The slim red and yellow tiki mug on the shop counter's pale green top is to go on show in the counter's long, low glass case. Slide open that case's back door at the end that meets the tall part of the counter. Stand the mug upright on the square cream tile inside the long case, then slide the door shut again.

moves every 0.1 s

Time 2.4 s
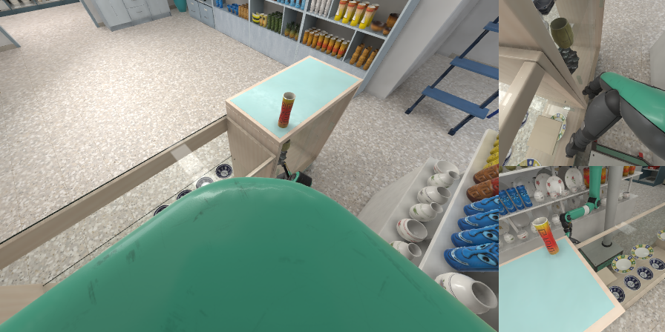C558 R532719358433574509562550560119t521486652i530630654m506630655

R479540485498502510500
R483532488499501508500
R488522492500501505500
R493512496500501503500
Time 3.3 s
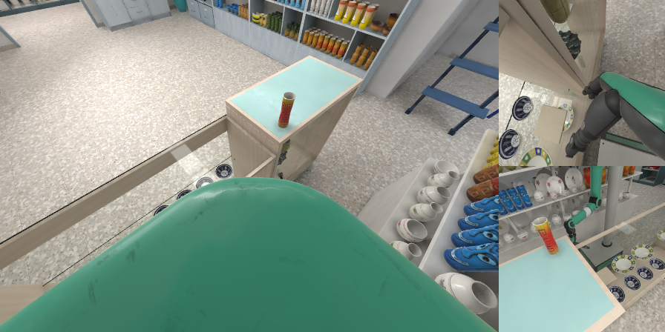C558 R525731353425566509558557558119t521486652i530630654m506630655

R494510511501501500500
R491514515
R489516517502501500500
R488514516
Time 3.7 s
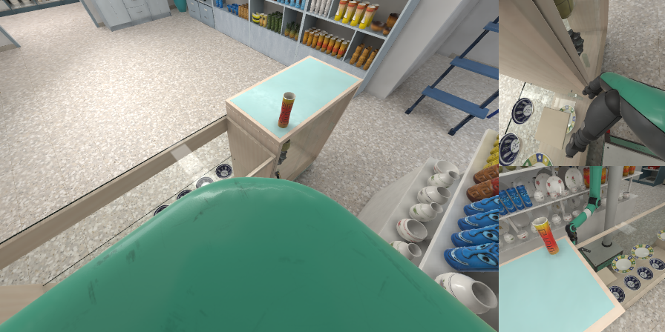C558 R521737360425565511558557559119t521486652i530630654m506630655

R489511511501501500500
R488507505
R486504499500500500500
R484501492499500500500
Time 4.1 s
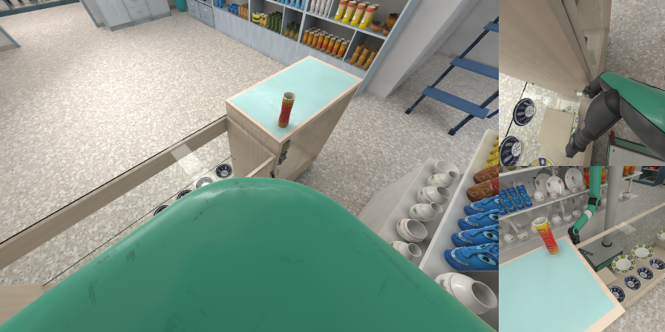C558 R515741363425566512558556559119t521486652i530632653m506634654

R481501486498499500500
R473502478498498501500i500495502m500493501
R466501471498498502500i500493503m500492502
R460502465498498502500i500492503m500490502
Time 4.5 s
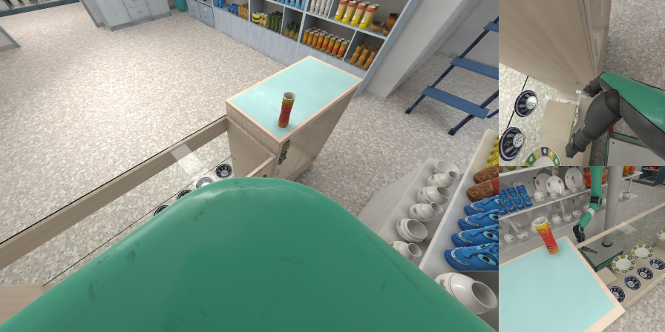C558 R506741354427567511559556558119t521486652i530635652m506637653

R457502462498498501500i500491503m500489502
R456502461499497501500i499491503m500489502
R457502462i499491503m500489502
R458501462499495502500i499492503m501489502
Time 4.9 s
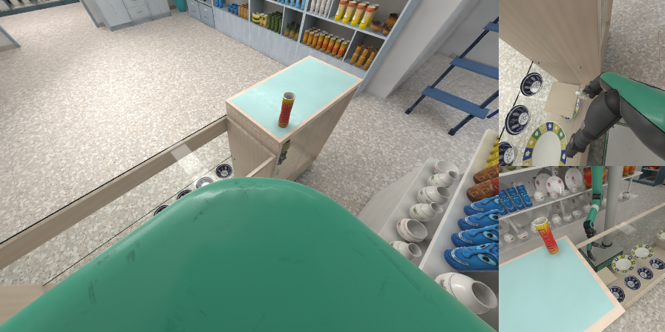C558 R489741338428569509560555559119t521486652i530631653m505632654

R459501461499493501500i500493502
R461500461499490502500i500493502
R463500461498487504500
R467500464498486505500
